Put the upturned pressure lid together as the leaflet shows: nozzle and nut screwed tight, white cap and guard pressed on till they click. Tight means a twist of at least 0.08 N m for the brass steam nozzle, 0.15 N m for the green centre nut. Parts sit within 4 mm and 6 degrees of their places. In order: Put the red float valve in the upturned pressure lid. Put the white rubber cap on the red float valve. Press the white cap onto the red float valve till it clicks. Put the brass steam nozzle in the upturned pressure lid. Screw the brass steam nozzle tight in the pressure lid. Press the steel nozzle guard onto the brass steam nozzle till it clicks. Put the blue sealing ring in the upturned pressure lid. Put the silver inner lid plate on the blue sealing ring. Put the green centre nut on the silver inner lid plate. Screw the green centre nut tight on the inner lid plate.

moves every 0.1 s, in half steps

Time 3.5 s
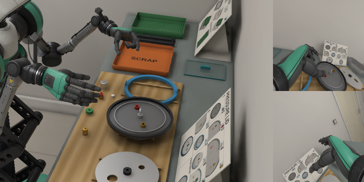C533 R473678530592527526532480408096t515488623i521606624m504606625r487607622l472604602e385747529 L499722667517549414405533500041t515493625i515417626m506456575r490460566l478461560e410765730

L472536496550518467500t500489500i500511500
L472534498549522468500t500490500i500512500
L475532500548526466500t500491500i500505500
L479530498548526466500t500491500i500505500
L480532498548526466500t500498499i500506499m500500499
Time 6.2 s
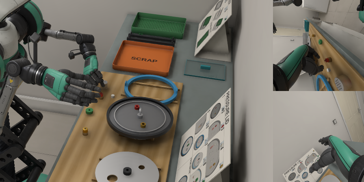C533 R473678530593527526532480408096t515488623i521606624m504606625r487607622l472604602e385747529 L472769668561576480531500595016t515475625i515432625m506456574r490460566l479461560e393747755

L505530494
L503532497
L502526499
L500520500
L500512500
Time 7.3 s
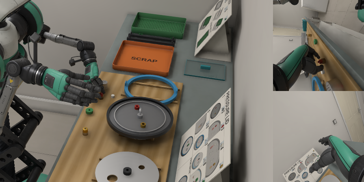C533 R473678530593527526532480408096t515488623i521606624m504606625r487607622l472604602e385747529 L472777667561576480531500595012t515472625i515434625m506456574r490460566l479461560e391749754

Lt500494500i500504500
Lt500495500i500505500
Lt500495500
Lt500500499i500505500
Li500505500
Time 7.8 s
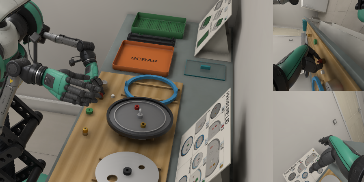C533 R473678530593527526532480408096t515488623i521606624m504606625r487607622l472604602e385747529 L472777667561576480531500595006t515469625i515439626m506456574r490460566l479461560e391749754

Lt501494499i501503499
Lt501489498i501506498m500500497r500500497l500500498
Lt501489498
Li501506498m500500497r500500497l501500497
Lm500500497r500500497
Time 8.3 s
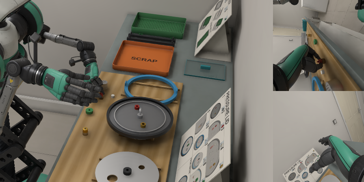C533 R473678530592527526532480408096t515488623i521606624m504606625r487607622l472604602e385747529 L472777667561576480531500595004t514467625i516440625m507456571r490460563l479461557e391749754

Lm500500497r500500497l501499498
Lm500500497r500500497l500500498
hold
L500496500t502491498m500500497r500499498l500500498
L508484499e511504496
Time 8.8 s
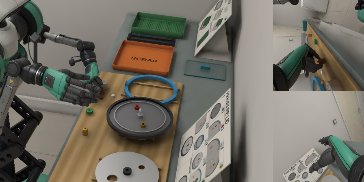C533 R473678530593527526532480408096t515488623i521606624m504606625r487607622l472604602e385747529 L472777667561576480531500595004t515466625i516440625m507456567r490459559l479460554e391749754

L521470500e526504496
L543458497500498500500m500499498r499499499l500499499e548502491
L560448491500496500500e568504483
L562432476500492500500e579504473
L554424460500486500500e587506462
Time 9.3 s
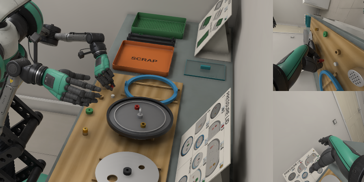C533 R474678530593527526532480408096t515488623i521606624m504606625r487607622l472604602e385747529 L485763664562577483527500596004t515466625i516439625m507455564r490458558l478459553e406750750

L546430439500480500500e588512447
L540446420498476501500e588518428
L545466410498474501500e582522413
L553486408499472498500e572520404
L559498414499476498500e560512405
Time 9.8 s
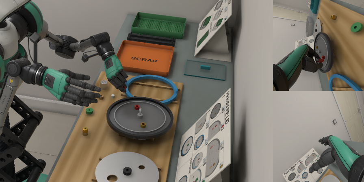C533 R473678530593527526532480408096t515488623i521606624m504606625r487607622l472604602e385747529 L499753642564577498504500600004t515466625i516439625m507455564r490458558l478459553e429754730

L562502426499480498500
L557510440499486498500
L544520454499490498500
L526524475
L508524493
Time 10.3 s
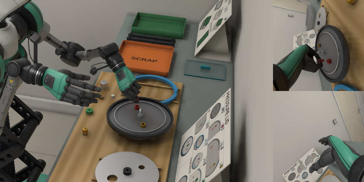C533 R474678530592527526532480408096t515488623i521606624m504606625r487607622l472604602e385747529 L511757630564577504494499600004t515466625i516439625m507455564r490458558l478459553e438754713

L501518502
L499510503
hold
hold
hold
L501502502499500498500
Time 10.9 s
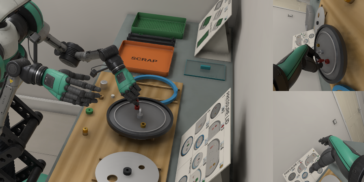C533 R473678530592527526532480408096t515488623i521606624m504606625r487607622l472604602e385747529 L511759631564576504494500600004t515466625i516439625m507455564r490458558l478459553e436755714

L501502504498500494500
L499502504498500492500
L500502506497500490500
L500502506496500489500
L500504506497500490500
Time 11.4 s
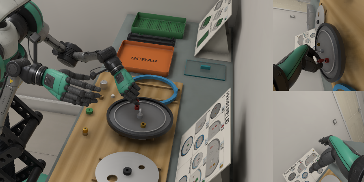C533 R473678530592527526532480408096t515488623i521606624m504606625r487607622l472604602e385747529 L511760632570571502494503600004t515466625i516439625m507455564r490458558l478459553e433757716

L501504504499498492500
L501506502
L500510500500500500500
L500510500
L500510500
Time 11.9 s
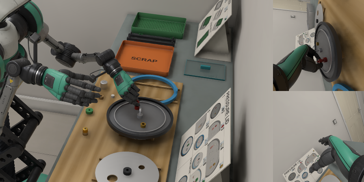C533 R473678530592527526532480408096t515488623i521606624m504606625r487607622l472604602e385747529 L511762632572569502494503600004t515466625i516439625m507455564r490458558l478459553e432758717

L498510501t501493498i501508498r500499499
L498510501
L500510500
L500508500
hold
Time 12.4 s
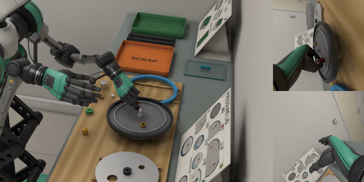C533 R473678530593527526532480408096t515488623i521606624m504606625r487607622l472604602e385747529 L511764632572569502494503600004t515466625i516439626m507455564r490458557l478459553e431759718

hold
L500500500
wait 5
L500498500t501495499i501506498
Lt500498500i500502500
L498496501t500501500i500499500
L498496501t500501500i500499500
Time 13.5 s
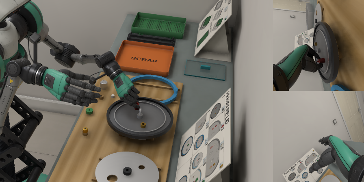C533 R473678530592527526532480408096t515488623i521606624m504606625r487607622l472604602e385747529 L511764632572569502494503600005t515467625i516438626m507455564r490458557l478459553e431759718

L500496500t500502500i500498500
L500492500t500502500i500498500
L497480503t500506500i499495500m500500502r500501501l500500501
L492470509t500507499i499495499m500501505r500500502
L475468533m500500504r500503504l500500502
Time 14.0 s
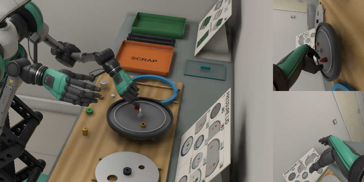C533 R473678530592527526532480408096t515488623i521606624m504606625r487607622l472604602e385747529 L510760633572569502494503600013t515473625i515433626m507455567r490458558l478459553e432758718

L457470562501500504500m500501506r500501506l501502504
L441478586500500506500m500502504
L438488602501498508500m499501504r500499503l501501504
L454498613503498510500r500500502l500500502
L474508615504500511500l500500502
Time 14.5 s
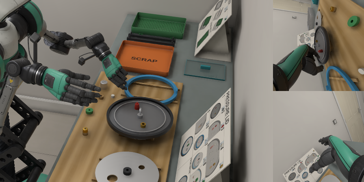C533 R473678530592527526532480408096t515488623i521606624m504606625r487607622l472604602e385747529 L497755656568573503493502600016t515475624i515431625m506457573r490459565l479461559e420753740

L470534589503500510500m500499501e429464573
L457558558502498508500r500500501
L450562528
L453552511
L465542503
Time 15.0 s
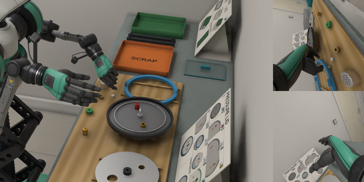C533 R473678530592527526532480408096t515488623i521606624m504606625r487607622l472604602e385747529 L485768670564576504493501600017t515475624i515431625m506456574r490460566l479461560e402747754

L479532500
L489518499501500502500
hold
hold
hold
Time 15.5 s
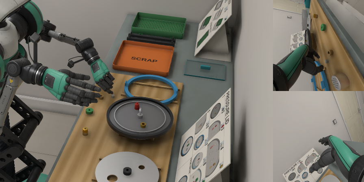C533 R473678530593527526532480408096t515488623i521606624m504606625r487607622l472604602e385747529 L482772670564577504493501600017t515475624i515431625m506456574r490460566l479461560e398747755

L507514502
L513528502502500499500
L511532501
L504528499
L502520499
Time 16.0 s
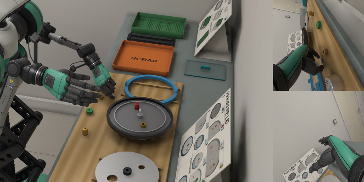C533 R474678530592527526532480408096t515488623i521606624m504606625r487607622l472604602e385747529 L485779670564577505493500600017t515475624i515431625m506456574r490460566l479461560e398749753

L500512500
L500506500
hold
Lt500499500
Lt501494499i501506499m500500499r500500499l500500499
Lt501488498i502511498m500500497r500500497l501500497
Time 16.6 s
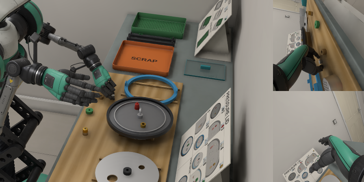C533 R473678530593527526532480408096t515488623i521606624m504606625r487607622l472604602e385747529 L485780670564577505493500600012t515472624i515433625m506456573r490460566l478461559e398749753

Lt501487497i502514497m500500497
Lt501493498i501508498m500500497r500500497l501499497
Lt500499500i500502500m500500497r500500497
Lt500503501i500499501m500500497r500500497l500500498
Lt500502501m500500497l500500498
